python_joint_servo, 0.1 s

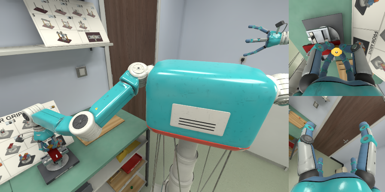R joints 43 56 20 120 -64 74 -90, 363 -234 620, 31 94 -14, 94 -33 -8, 126, tips 0 -73 123, 72 0 123, 0 72 123, -72 0 123. L joints -57 25 74 79 -118 92 22, -243 689 116, 1 0 -100, -27 96 0, 21, tips 0 16 122, 18 0 122, 0 -18 122, -17 0 122. Torso joints 589. Base. Camera -559 65 668, 85 28 -45, 31 -95 1
right.servo_j([0.752, 0.975, 0.353, 2.091, -1.119, 1.288, -1.572])
right.gripper.move(0.126)
right.move_thumb(0.000, -0.073, 0.123)
right.move_index(0.072, 0.000, 0.123)
right.move_middle(0.000, 0.072, 0.123)
right.move_ring(-0.072, 0.000, 0.123)
left.servo_j([-1.003, 0.440, 1.286, 1.385, -2.066, 1.603, 0.378])
left.gripper.move(0.021)
left.move_thumb(0.000, 0.016, 0.122)
left.move_index(0.018, 0.000, 0.122)
left.move_middle(0.000, -0.018, 0.122)
left.move_ring(-0.017, 0.000, 0.122)
torso.move(0.589)
base.move(0.000, 0.000, 0.000)

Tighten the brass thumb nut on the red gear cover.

right.servo_j([0.749, 0.973, 0.355, 2.091, -1.119, 1.289, -1.575])
left.servo_j([-1.001, 0.439, 1.290, 1.387, -2.069, 1.611, -0.103])
left.gripper.move(0.007)
left.move_thumb(0.000, -0.002, 0.112)
left.move_index(-0.009, 0.000, 0.105)
left.move_middle(0.000, 0.009, 0.106)
left.move_ring(0.010, 0.000, 0.105)
